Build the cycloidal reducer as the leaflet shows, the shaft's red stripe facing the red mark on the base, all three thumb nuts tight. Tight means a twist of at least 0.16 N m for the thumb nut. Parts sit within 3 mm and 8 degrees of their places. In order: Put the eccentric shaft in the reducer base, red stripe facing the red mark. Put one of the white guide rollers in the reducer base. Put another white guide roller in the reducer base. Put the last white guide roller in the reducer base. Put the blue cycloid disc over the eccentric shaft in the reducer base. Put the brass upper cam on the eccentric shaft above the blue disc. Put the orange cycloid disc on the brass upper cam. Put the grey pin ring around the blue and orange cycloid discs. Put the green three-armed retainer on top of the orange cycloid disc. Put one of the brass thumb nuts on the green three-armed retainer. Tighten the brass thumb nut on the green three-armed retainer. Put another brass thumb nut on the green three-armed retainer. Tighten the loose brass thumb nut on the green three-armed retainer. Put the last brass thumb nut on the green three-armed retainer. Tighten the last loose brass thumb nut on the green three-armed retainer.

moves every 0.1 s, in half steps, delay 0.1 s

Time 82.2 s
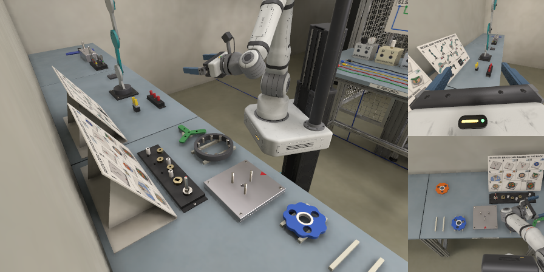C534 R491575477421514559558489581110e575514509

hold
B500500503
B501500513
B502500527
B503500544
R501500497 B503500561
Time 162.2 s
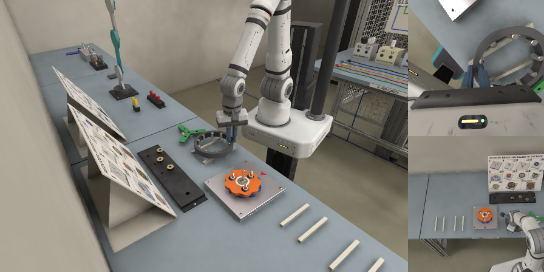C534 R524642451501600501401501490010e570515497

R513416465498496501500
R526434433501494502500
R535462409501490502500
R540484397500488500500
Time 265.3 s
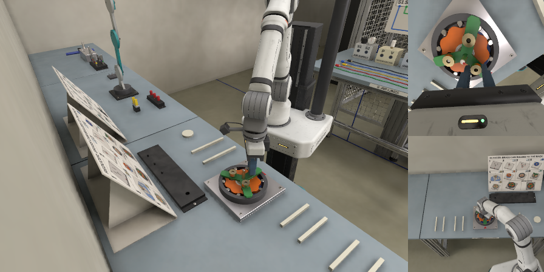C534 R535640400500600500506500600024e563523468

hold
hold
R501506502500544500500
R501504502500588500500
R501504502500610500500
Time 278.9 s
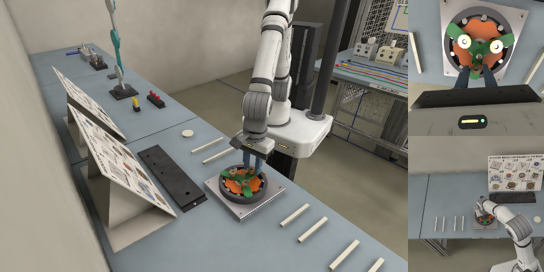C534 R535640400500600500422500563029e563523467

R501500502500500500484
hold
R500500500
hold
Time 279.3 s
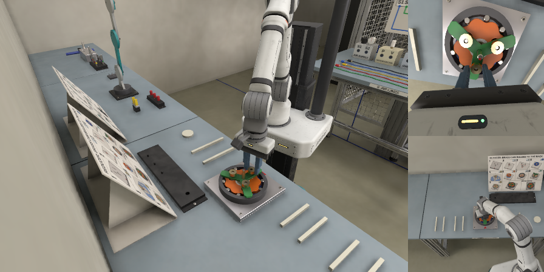C534 R535640400500600500422500562024e563523467

R500498500500508500500
R500498500498546501500
R500498500500588500500
R500498500500610500500
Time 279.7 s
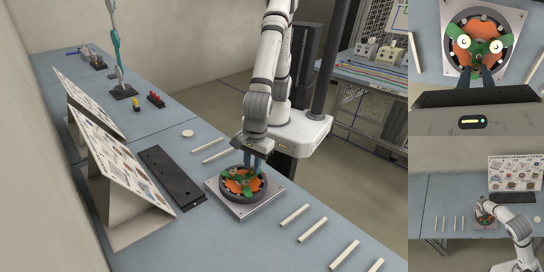C534 R535640400500600500437500578023e563523468

R500498500500612500500
R500498500500614500500
R500498500500614500500
R500498500500614500500
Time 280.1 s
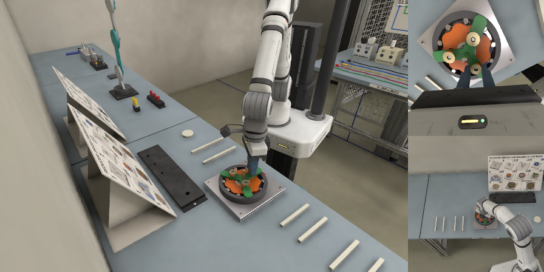C534 R535640400500600500523500597023e563523467

R500498500499614498500
R500498500499614498500
R500498500500614500500
R500498500500614500500
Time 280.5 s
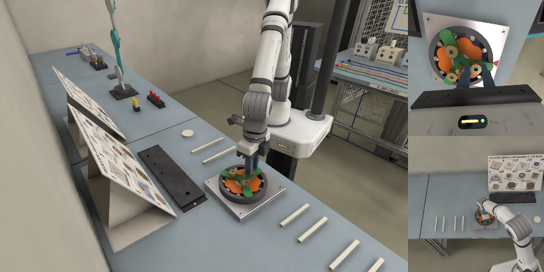C534 R535640400500600500586500550023e563523467

R501498502500614500500
R501498502500614500500
R501498502500614500500
R501498502500616500500
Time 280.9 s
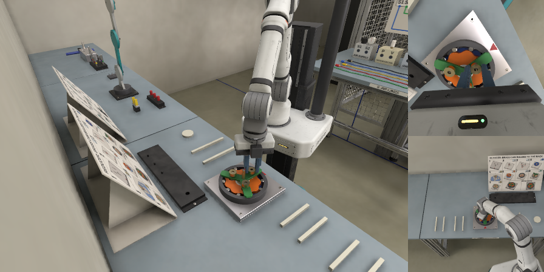C534 R535640400500600500596500472023e563523467

R501498502499614498500
R503498501499614498500
R503498501500614500500
R503498501499614498500
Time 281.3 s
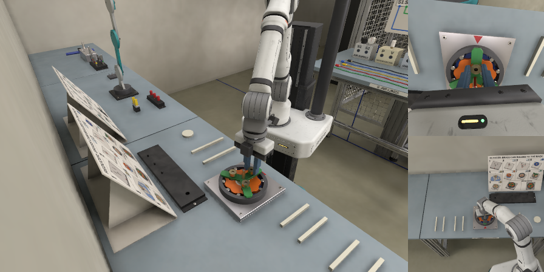C534 R535640400500600500554500416023e563523467

R503498501499614498500
R503498501499614498500
R502498499499614498500
R502498499499616498500
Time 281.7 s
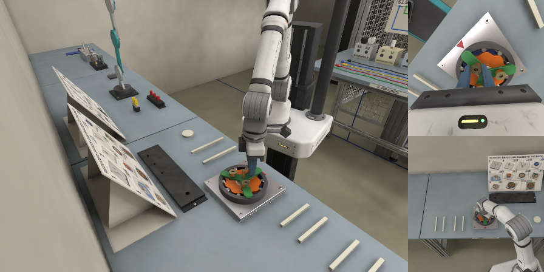C534 R535640400500600500475500403023e563523467

R502498499499616498500
R502498499499614498500
R502498499500614500500
R502498499500614500500
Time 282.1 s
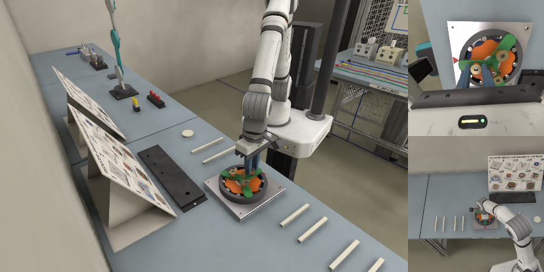C534 R535640400500600500412500452023e563523467

R502498499498606501515
R502498499498570501506
hold
hold
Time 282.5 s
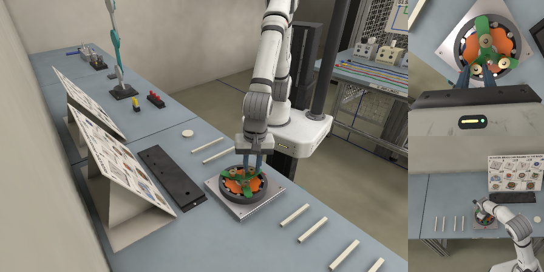C534 R535640400500600500401500512037e563523468

hold
hold
hold
hold
R500500500500454500500
